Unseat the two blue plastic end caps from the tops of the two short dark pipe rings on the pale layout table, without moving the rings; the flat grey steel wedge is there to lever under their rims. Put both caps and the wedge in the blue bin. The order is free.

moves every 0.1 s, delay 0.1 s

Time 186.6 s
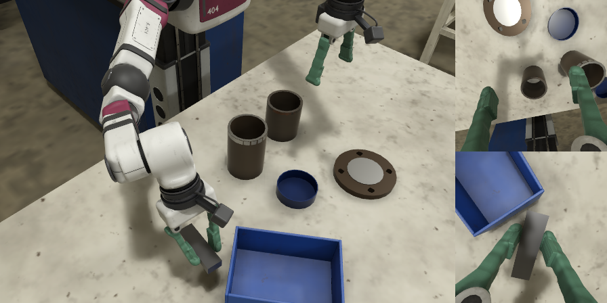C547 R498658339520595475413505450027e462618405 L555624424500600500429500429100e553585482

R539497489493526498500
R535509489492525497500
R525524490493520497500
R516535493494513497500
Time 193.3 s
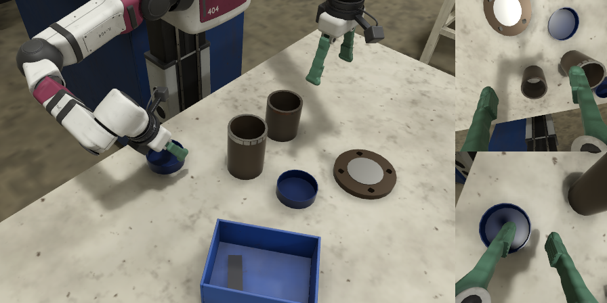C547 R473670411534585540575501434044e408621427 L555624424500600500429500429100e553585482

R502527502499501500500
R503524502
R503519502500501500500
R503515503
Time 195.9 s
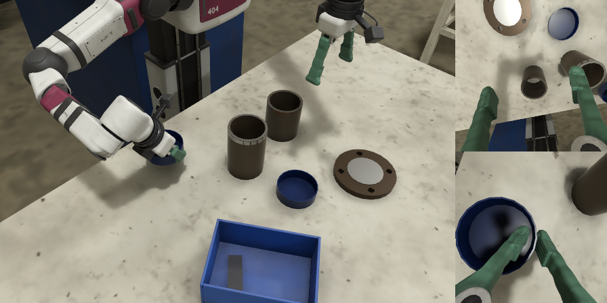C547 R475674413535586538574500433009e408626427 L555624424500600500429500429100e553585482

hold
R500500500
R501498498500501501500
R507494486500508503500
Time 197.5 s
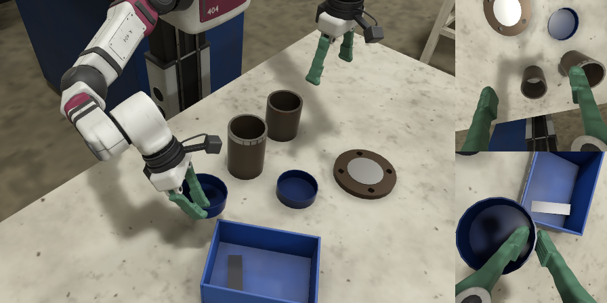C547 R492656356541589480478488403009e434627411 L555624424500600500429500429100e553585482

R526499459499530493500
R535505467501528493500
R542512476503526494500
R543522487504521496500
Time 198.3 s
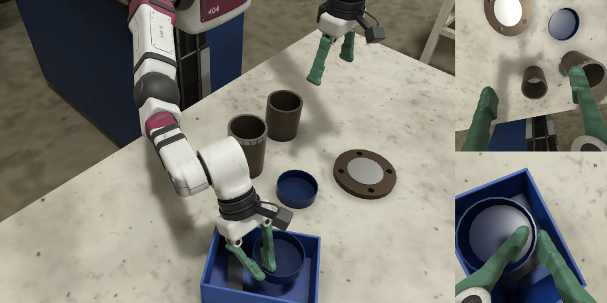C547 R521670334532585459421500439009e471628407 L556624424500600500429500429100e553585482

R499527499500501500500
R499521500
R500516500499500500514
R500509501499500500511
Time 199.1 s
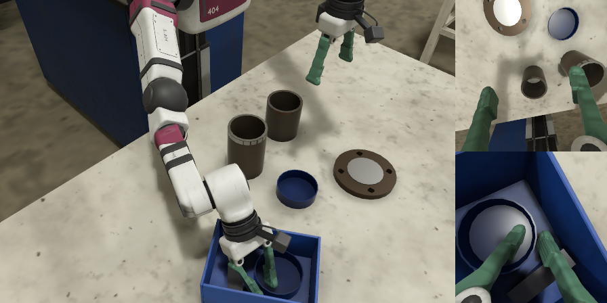C547 R520683334531585458420500440021e472631409 L555624424500600500429500429100e553584482

hold
hold
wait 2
R500487500
R501474500
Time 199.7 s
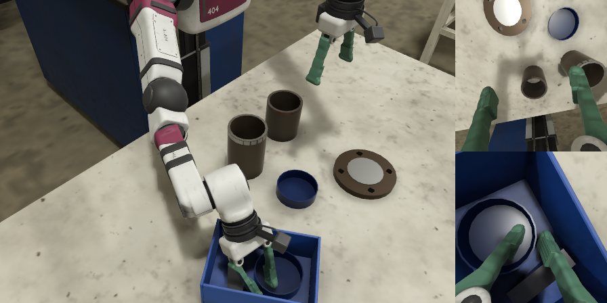C547 R520683334531585458420500440020e472631409 L555624424500600500429500429100e553585482

R503464503501499501500
R505459509502497502524
R511464522504495504500
R517473534506492507500
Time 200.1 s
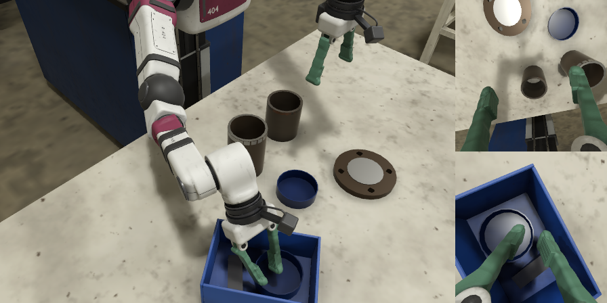C547 R522666337531586460422500438020e471627407 L555624424500600500429500429100e553585482

R520483542507490509500
R519491547507489510500
R517497550506487509500
R514501549505485507500
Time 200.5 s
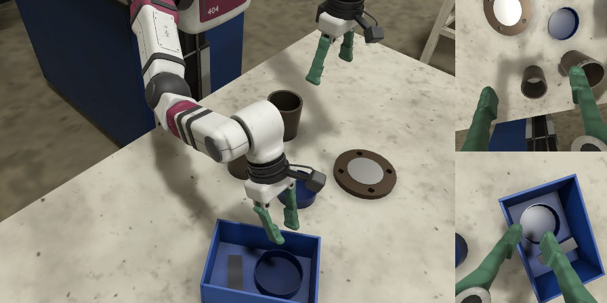C547 R531659355524593472432496427035e476629409 L555624424500600500429500429100e553585482

R510507542501482499500
R508511534498478490500
R507510533498475488500
R507507533499474489500
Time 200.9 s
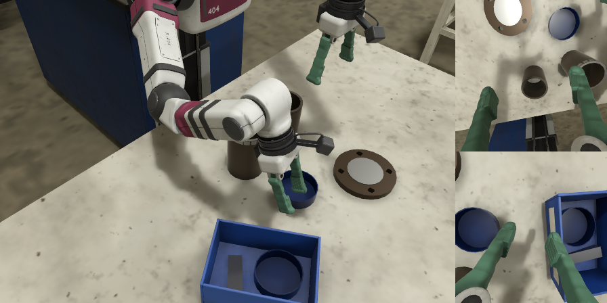C547 R536662373536591480456497410044e469640412 L555624424500600500429500429100e553585482

R508513527501480493500
R508520519502487498500
R506515510
R502505503 L501500500
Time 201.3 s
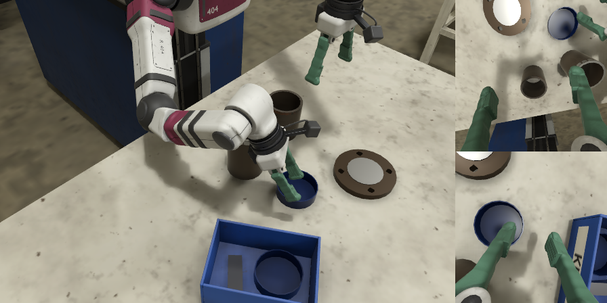C547 R539668383547588490480500402044e467646415 L555624424500600500429500429100e553585482

hold
R499500501500500499500
hold
hold
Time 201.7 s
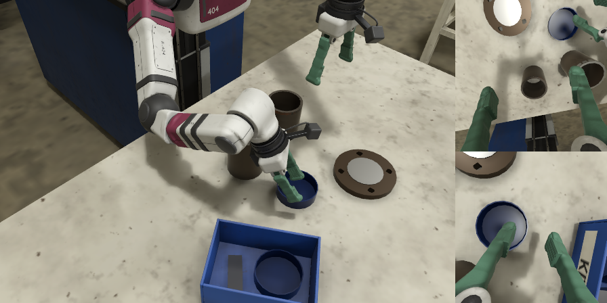C547 R539669383547588491481500402044e467647415 L555624424500600500429500429100e553584482

R502512500500502500500
R503525500500503500500
R502527500500503499500
R502523499500503499500
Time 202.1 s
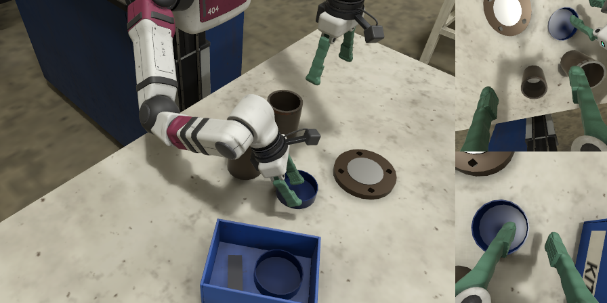C547 R540676383547587489478500402044e466651418 L555624424500600500429500429100e553584482

R502519500
R502516500
R502509500
hold
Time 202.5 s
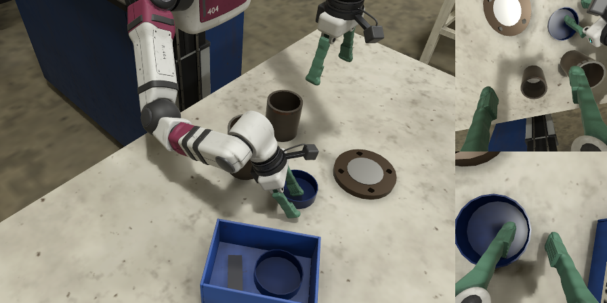C547 R541684383548587489476500403044e467654420 L555624424500600500429500429100e553584482

hold
R500499500500500500460
R500500500500500500460
R500500501500500500460
hold
R500499500500500500460
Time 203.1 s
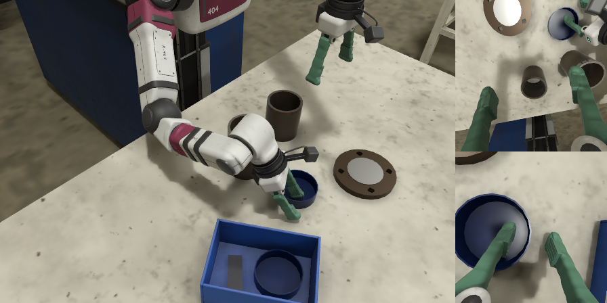C547 R541684383548587489476500403042e467654420 L555624424500600500429500429100e553584482

R500500500500500500465
hold
hold
hold
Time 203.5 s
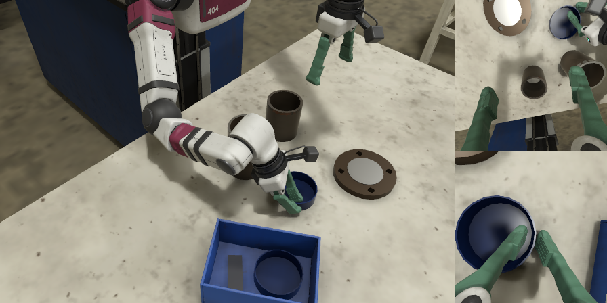C547 R541684383548587489476500403011e467654420 L555624424500600500429500429100e553584482

hold
R500498500
R500489500
R499479500
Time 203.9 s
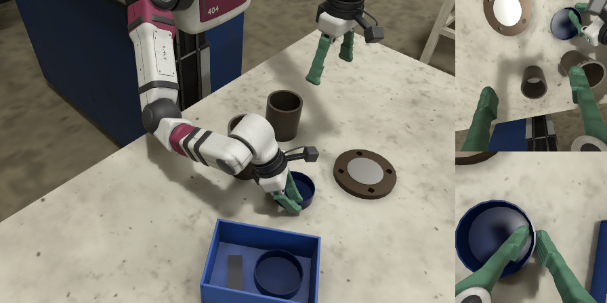C547 R541684383548587489476500403009e467654420 L555624424500600500429500429100e553584482

R499474500
R499476500
R500485500
hold
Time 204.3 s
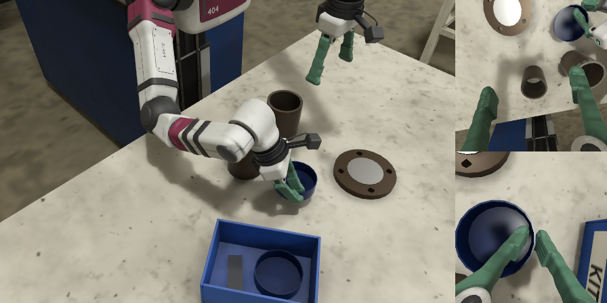C547 R541673382548587488476500403009e467649417 L555624424500600500429500429100e553584482

hold
R500500500
R499499498500501500500
R496491487500506501500
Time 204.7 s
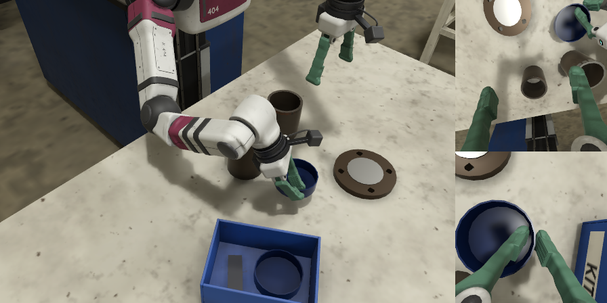C547 R541673382548587488475500403009e467649417 L555624424500600500429500429100e553584482

R493483474501512501500
R490476466502516502500
R488472462502519503500
R485475458501522503500
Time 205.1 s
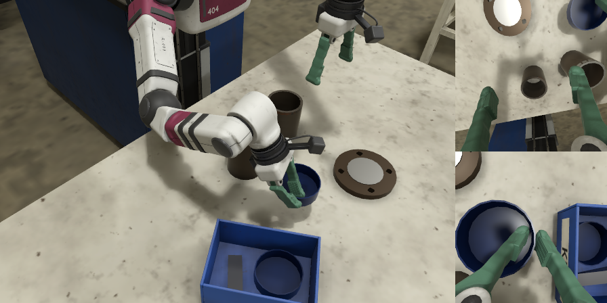C547 R536663368541589481454502411009e469638411 L555624424500600500429500429100e553584482

R483481455500523501500
R482487453499524500500
R480493452497525499500
R477502453496525499500
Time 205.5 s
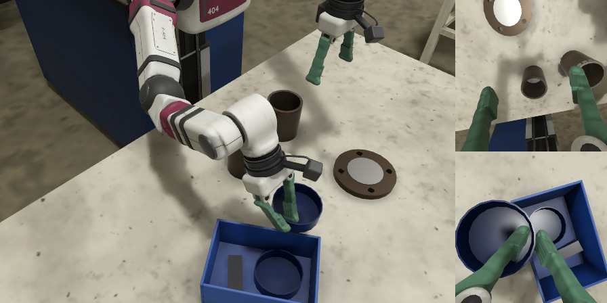C547 R528657348531589467425502434009e471627407 L555624424500600500429500429100e553584482

R477510457495523499500
R483520470496516500500
R490528484497509500500
R495529494
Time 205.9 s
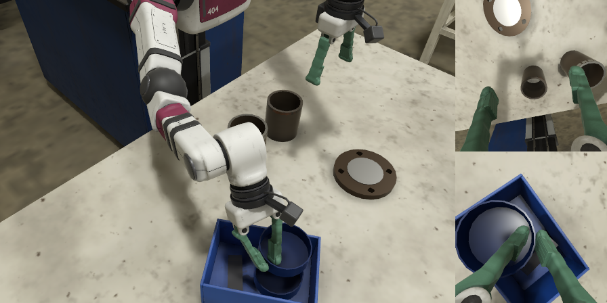C547 R520663335523588458412501453009e473623406 L555624424500600500429500429100e553584482

R498526499499501500500
R499522500
R499516500500500500515
R499509500500500500511
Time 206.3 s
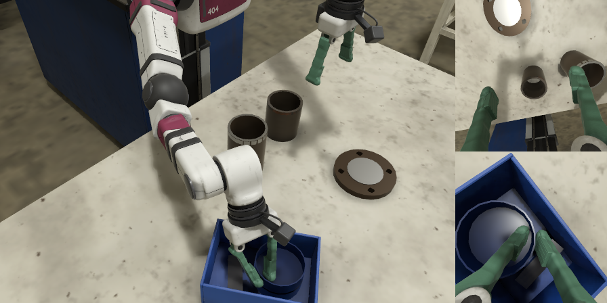C547 R519675334522587456411500455009e473628408 L555624424500600500429500429100e553584482

hold
hold
hold
hold
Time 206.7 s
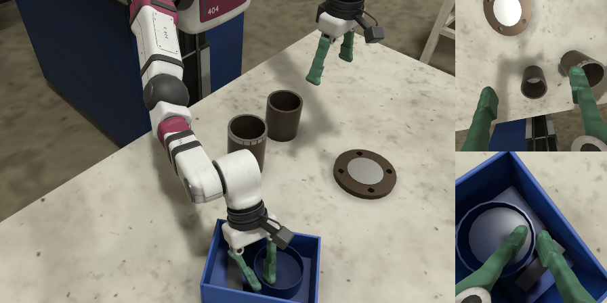C547 R519676334522587456411500455017e473628408 L555624424500600500429500429100e553584482

hold
hold
R501487500
R501474500
R500464500
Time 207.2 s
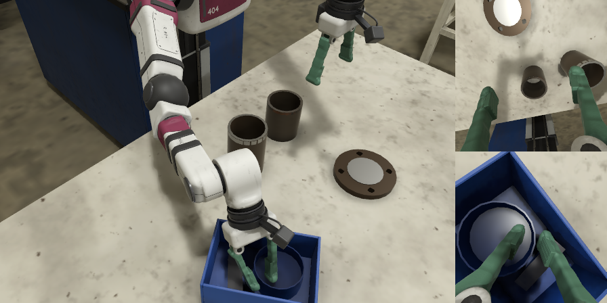C547 R519674334522587456411500455020e473628408 L555624424500600500429500429100e553584482

R499460500500500500540
R500459501500500500540
R500461501500500500540
R500466501500500500540
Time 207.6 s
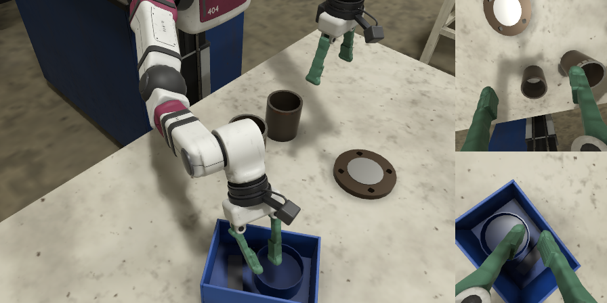C547 R519656334522587456411500455020e472621406 L555624424500600500429500429100e553584482

R500471500500500500540
R500483500500500500540
R500495501500500500540
R500500500500500500540
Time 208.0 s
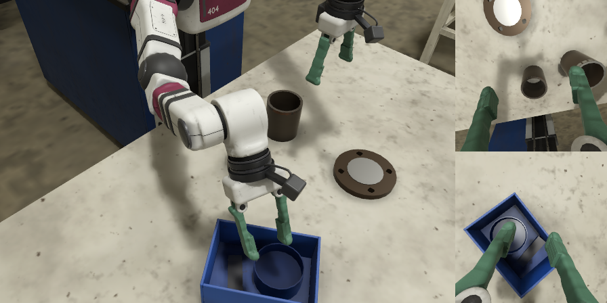C547 R519644334522587456411500455049e473614405 L555624424500600500429500429100e553584482

R500501500500500500540
R500500500500500500533
hold
hold
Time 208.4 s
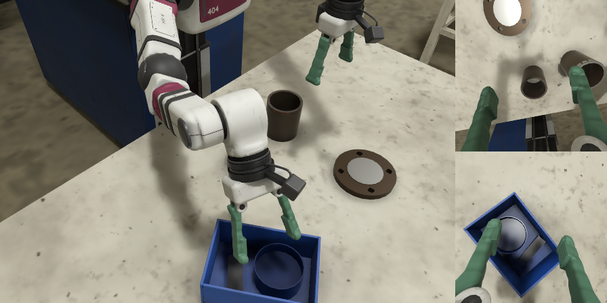C547 R519645334522587456410500455089e473614405 L555624424500600500429500429100e553584482

hold
hold
hold
hold
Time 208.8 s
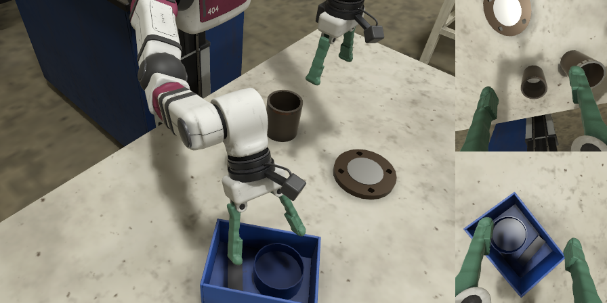C547 R519644334522587456410500455100e473614405 L555624424500600500429500429100e553584482

hold
hold
hold
hold
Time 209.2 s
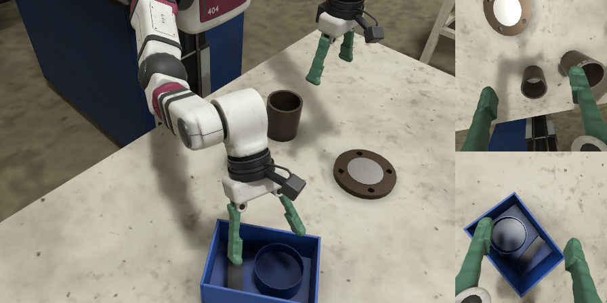C547 R519644334522587456410500455100e473614405 L555624424500600500429500429100e553584482

hold
hold
hold
hold
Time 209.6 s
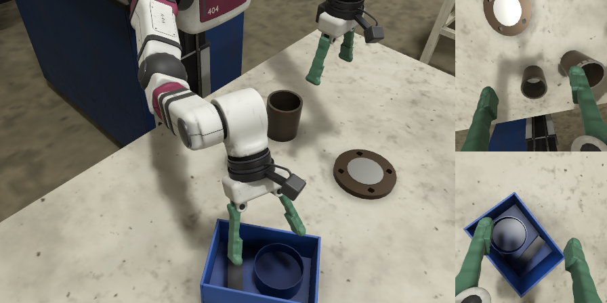C547 R519644334522587456410500455100e473614405 L555624424500600500429500429100e553584482

done
